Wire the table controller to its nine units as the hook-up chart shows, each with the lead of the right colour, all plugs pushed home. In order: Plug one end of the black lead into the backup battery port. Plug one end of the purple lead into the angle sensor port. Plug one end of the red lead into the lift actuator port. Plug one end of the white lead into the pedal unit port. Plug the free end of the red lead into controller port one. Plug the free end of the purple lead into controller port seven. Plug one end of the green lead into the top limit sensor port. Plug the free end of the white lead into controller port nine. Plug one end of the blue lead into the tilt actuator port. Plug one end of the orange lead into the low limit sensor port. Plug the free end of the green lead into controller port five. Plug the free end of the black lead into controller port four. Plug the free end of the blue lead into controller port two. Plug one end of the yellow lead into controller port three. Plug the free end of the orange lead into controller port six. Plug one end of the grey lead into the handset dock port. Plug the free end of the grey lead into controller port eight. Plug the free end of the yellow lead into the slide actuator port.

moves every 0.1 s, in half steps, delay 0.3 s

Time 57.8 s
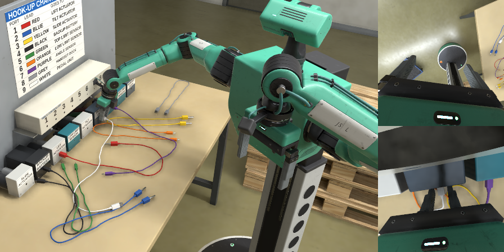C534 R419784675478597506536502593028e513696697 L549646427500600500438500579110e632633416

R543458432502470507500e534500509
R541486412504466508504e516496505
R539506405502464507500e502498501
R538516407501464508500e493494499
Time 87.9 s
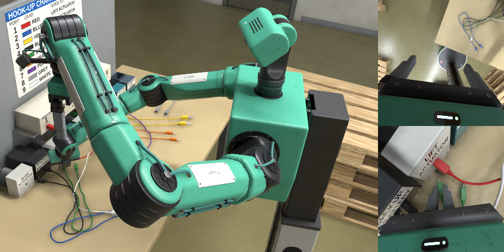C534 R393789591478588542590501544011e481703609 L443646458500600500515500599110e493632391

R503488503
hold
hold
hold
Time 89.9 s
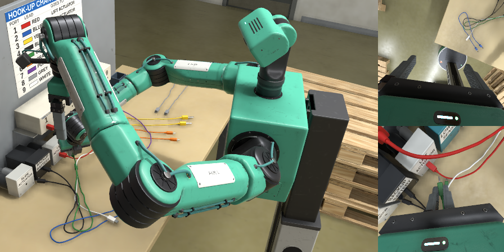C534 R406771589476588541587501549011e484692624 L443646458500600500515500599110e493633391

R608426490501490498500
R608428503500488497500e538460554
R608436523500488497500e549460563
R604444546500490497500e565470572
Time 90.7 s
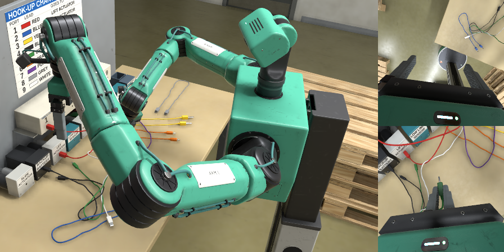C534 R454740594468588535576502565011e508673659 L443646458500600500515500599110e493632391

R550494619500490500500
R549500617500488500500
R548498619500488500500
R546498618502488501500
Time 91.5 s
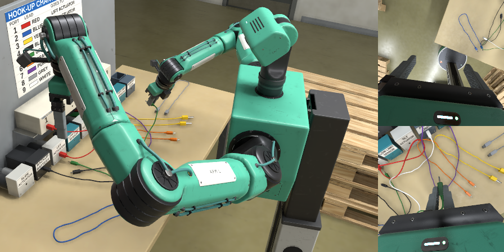C534 R477738642462588529564502577011e566674682 L444646459500600500515500599110e493632391

R495534620502488501500
R480544613500488500500
R467552607500488500500
R453560596502488501500
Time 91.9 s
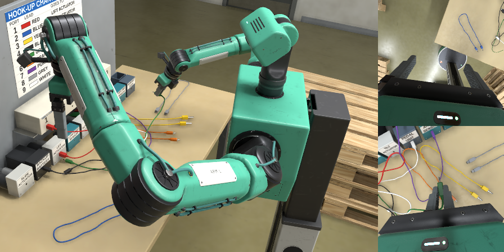C534 R481743670460588526557502582011e590676681 L444646459500600500515500599110e493632391

R443564588502488501500
R439566584502488501500
R436568582500488500500e398504502 Le497500503
R433570579500488500500
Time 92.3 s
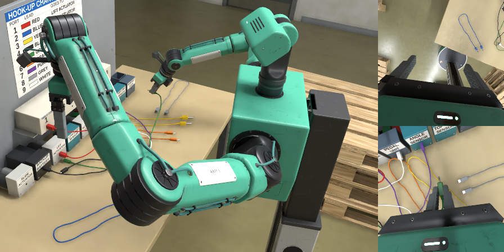C534 R472756693458588521549502587011e586676681 L443646459500600500515500599110e493632391

R429564574502490501500
R433566556503490500500
R440554539502492501500
R455540520
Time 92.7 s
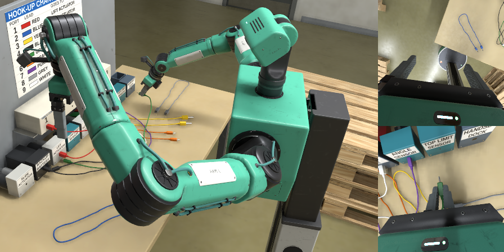C534 R458771712456588517541503591011e565678682 L443646459500600500515500599110e493633391

R471526507500498500500
R482514500
R488506498
hold
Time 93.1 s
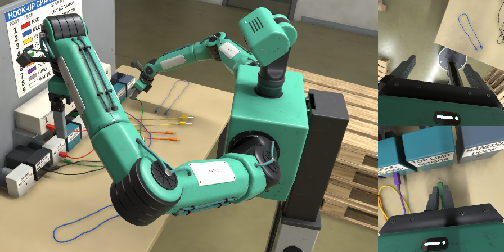C534 R446783721455588515536503593011e544688677 L443646459500600500515500599110e493632391

hold
hold
hold
hold
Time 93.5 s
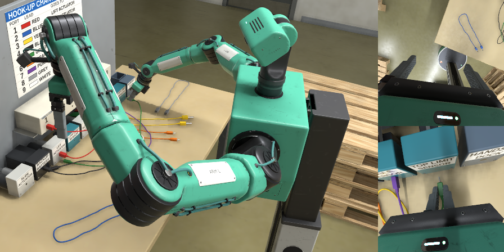C534 R445784722455588515536503593011e542689676 L443646459500600500515500599110e493632391

hold
R501496493
hold
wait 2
R501496498
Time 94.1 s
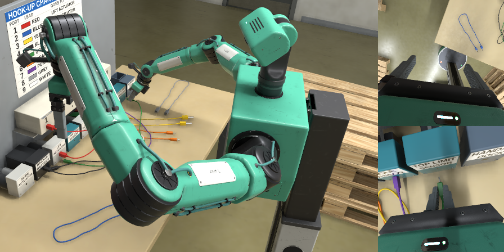C534 R444784721455588515536503593011e542689676 L443646459500600500515500599110e493632391

R497496500
R492498501
R490498502502498501500
R490496502
R490496502
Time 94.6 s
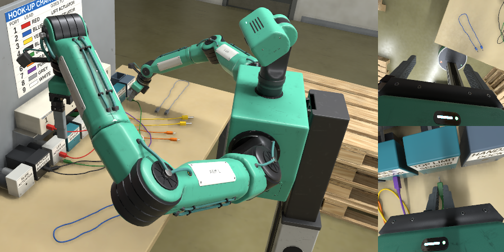C534 R444784721455588515536503593011e541689676 L444646459500600500515500599110e493632391

R490496502
R490496502
R490496502
R490498502
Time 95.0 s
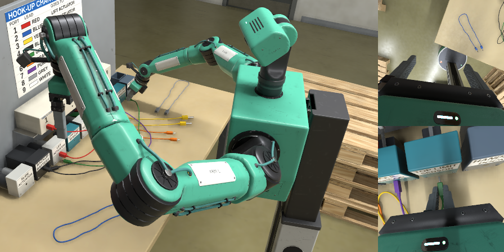C534 R441784722454588515535503594011e539691675 L443646459500600500515500599110e493632391

R487496503
R486494504
R483494505
R486496504
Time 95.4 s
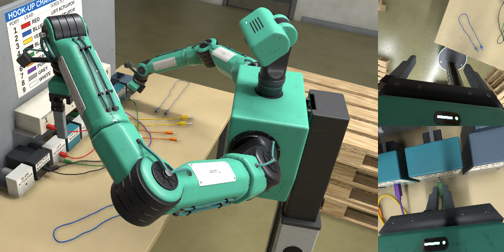C534 R439785723455588515535503594011e535693673 L444646459500600500515500599110e493632391

R486496504
hold
hold
R500496500
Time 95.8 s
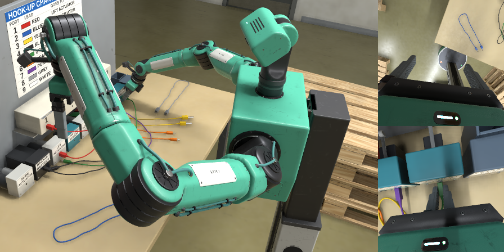C534 R437785724455588514535503594011e533695672 L444646459500600500515500599110e493632391

R505496497
hold
hold
hold
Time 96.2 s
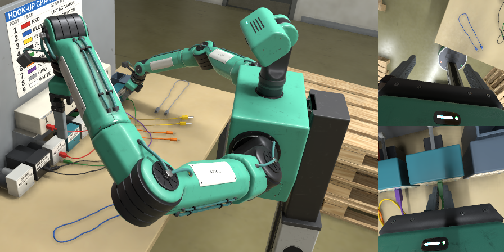C534 R437785724455588515535503594011e533695672 L444646459500600500515500599110e493633391

hold
R504494495500500500515
R505494497500500500513e491494498
Re491496498
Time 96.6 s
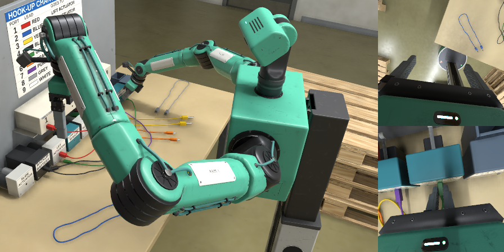C534 R437785724454588515535502594011e534694672 L443646459500600500514500599110e493632391

hold
R503494497
R509476495
R520456488500498500500
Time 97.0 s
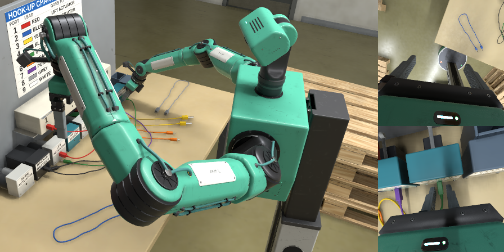C534 R437784724454588515535502594024e534693673 L444646459500600500515500599110e493633391

R533438465500490497500
R542432436500482497500
R543448406499476494500
R541470384498472493508e557468516
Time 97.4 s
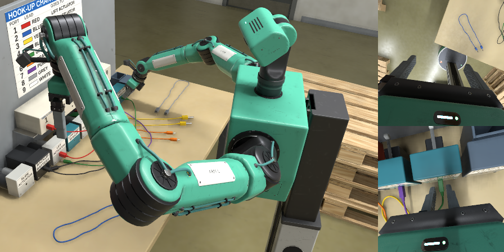C534 R439780723454588515535502594024e538689675 L443646459500600500515500599110e493633391

R537480375498470493500e546478510
R537482375499470494500e539486509
R538482374501470493500
R540482375499470492500
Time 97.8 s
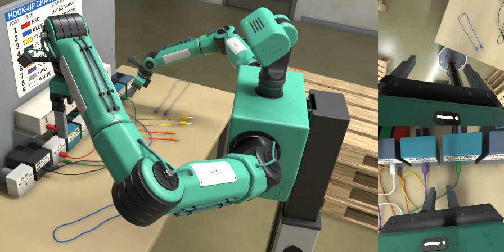C534 R449769700456590506516501599032e557678681 L444646459500600500514500599110e493632391

R540480375499470492500
R539480377499470494500
R536482380499472494500
R536484387502474494500
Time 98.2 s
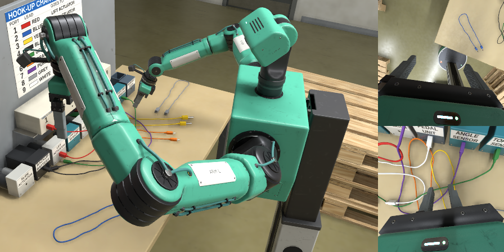C534 R456765677460591498496500600032e563676682 L443646459500600500515500599110e493633391

R528486409501480496500e486494501
R521490437500486497500
R512494466
hold
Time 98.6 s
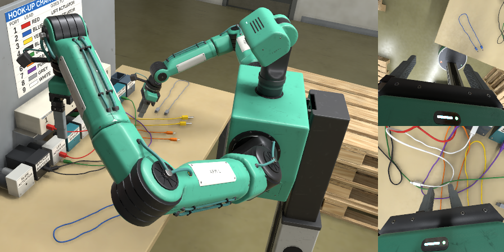C534 R464762651465593492476499597032e566676682 L443646459500600500515500599110e493632391

hold
R501498498
hold
B498494505
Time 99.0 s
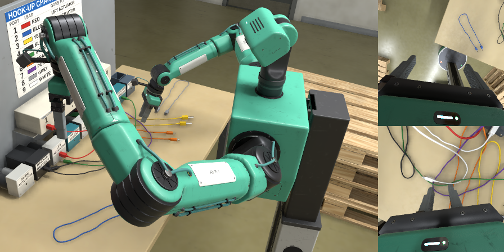C534 R466761642466594490470500595032e565675682 L443646459500600500515500599110e493632391

B493484514
B488473524
B485464533
B482455541
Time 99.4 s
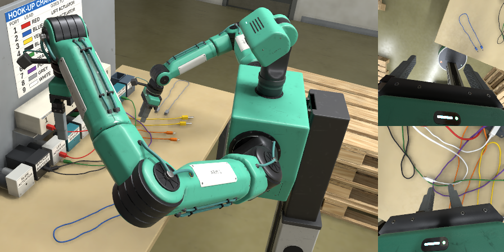C534 R465760642467594489469500595032e565675683 L444646458500600501513499599110e494632391

B479448547
B478444551
B477441553
B477442552
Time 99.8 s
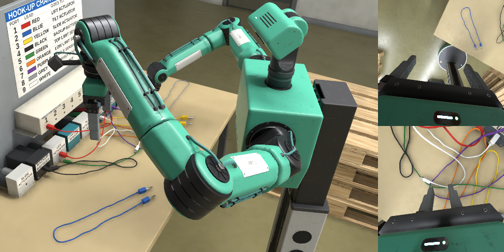C534 R462760645468594486458500591032e557675695 L462646460500600500502500600110e516632398

B478443551
B480448547
B482455541
B485464533
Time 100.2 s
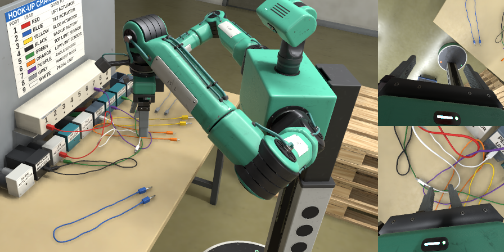C534 R456761649471594480444500583032e542675713 L486646467500600500486500599110e549633413

B489474525
B493484515
hold
hold
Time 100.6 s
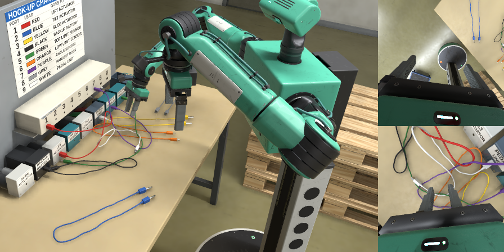C534 R451761652473594477434500575032e526675727 L503646475500600500474500597110e576633431

hold
hold
hold
hold
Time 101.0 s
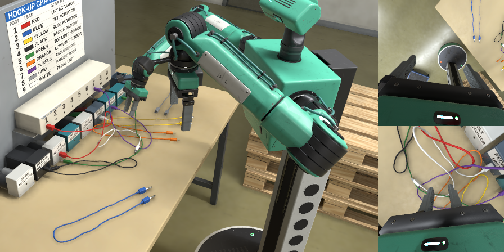C534 R451761651474594477433500575032e525675728 L504646474500600500473500596110e578633433

hold
hold
R509506486500490500500
R517516473500480500500
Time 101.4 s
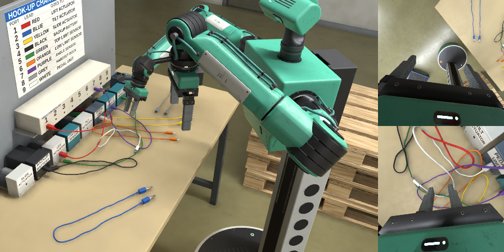C534 R451761651474594477434500575032e525675728 L505646475500600500473500596110e578632433

R524528458500468500500
R530536447501458498500
R532544441503450500500
R532550438502446501500
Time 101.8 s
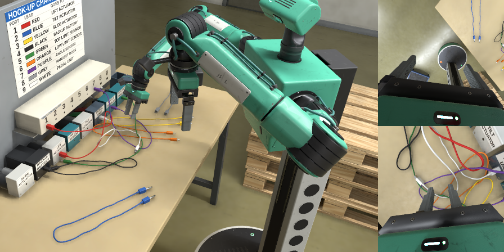C534 R454764646477594473423500564032e522676726 L505646474500600500473500596110e578632433

R530550444500450500500e446512459
R527544457501458498500
R520532470500474500500
R514524480500488500500
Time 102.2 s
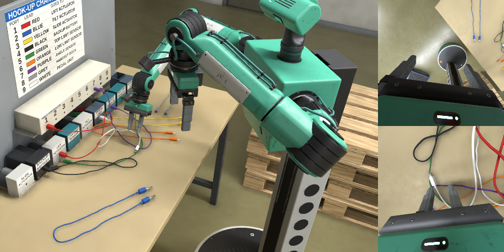C534 R459774634488594469406499534032e514678721 L504646474500600500473500596110e578632433

R508510491
hold
hold
hold
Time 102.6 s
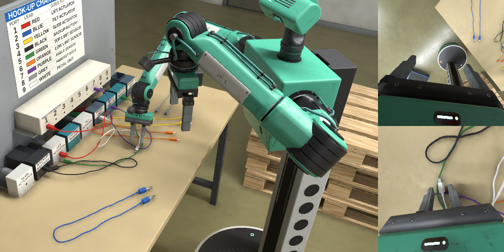C534 R463781628494594467402500517032e507681715 L504646474500600500473500596110e578632433

hold
hold
R502500501
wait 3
R502500501494500508493
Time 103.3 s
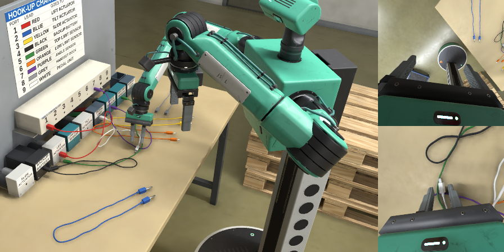C534 R463781628494594467402500518032e507681715 L505646474500600500473500596110e578632433

R502502501489500514500
R503502503486498514500
R503500503485498516500
R502502501486500517500
R502504501487500515500
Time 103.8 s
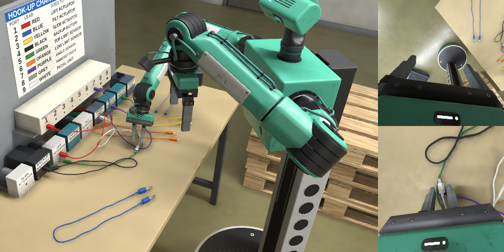C534 R463782628489592463402495518025e509682717 L504646474500600500473500596110e578632433

R502518501490500510500
R502530501
R503532500
R502524501
